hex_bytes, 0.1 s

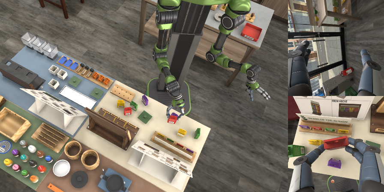R 339 1617 745, -18 81 -57, -96 -2 28, 50, tips 0 -34 145, 12 35 147, -12 31 146. L 975 1542 880, 55 50 -67, -31 87 38, 126, tips 0 75 145, 12 -74 147, -12 -74 147. Base. Camera 2602, 7 87 49, 100 -8 0

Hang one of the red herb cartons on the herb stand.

7FB8057FD800800800B8E800800800800800800800800800800800800800800800000800800800800800800800800800800800800
